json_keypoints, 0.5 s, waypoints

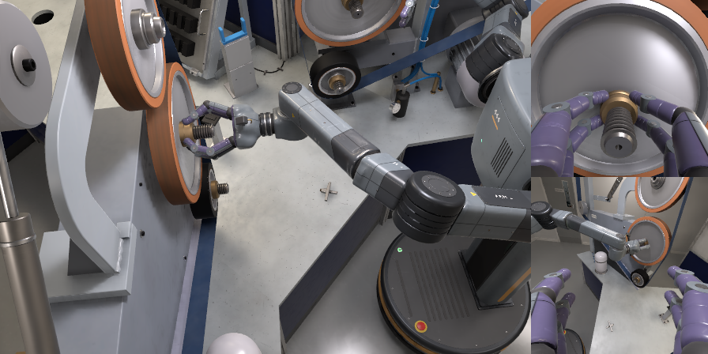R 364 -369 1403, 69 63 -36, 70 -70 13, 151, tips 22 -87 176, 22 87 176, -22 87 176, -22 -87 176. L 875 -126 1275, 100 -3 0, -3 -88 47, 31, tips 23 24 173, 22 -26 174, -22 -33 175, -22 32 175. Camera 669 640 2187, 3 -55 -83, -99 9 -9
{"right": {"points": [280.7, -444.0, 1446.0, 303.3, -308.7, 1391.9, 423.9, -428.3, 1414.4], "thumb": [22.1, -87.4, 176.0], "index": [22.1, 87.2, 176.1], "middle": [-22.1, 87.2, 176.1], "ring": [-22.1, -87.2, 176.1]}, "left": {"points": [754.9, -122.2, 1274.9, 874.1, -148.4, 1287.1, 875.6, -103.4, 1263.3], "thumb": [22.8, 23.6, 173.3], "index": [22.1, -26.4, 174.2], "middle": [-22.1, -33.3, 175.1], "ring": [-22.1, 32.5, 175.0]}}

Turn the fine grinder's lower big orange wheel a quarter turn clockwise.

{"right": {"points": [279.9, -445.1, 1446.0, 302.4, -309.7, 1392.0, 423.0, -429.3, 1414.4]}, "left": {"points": [753.4, -126.8, 1275.2, 872.8, -148.5, 1272.8, 873.9, -112.6, 1277.4], "thumb": [22.1, 11.6, 168.8], "index": [22.1, -1.8, 164.8], "middle": [-22.1, -2.2, 164.3], "ring": [-22.1, 0.3, 162.9]}}
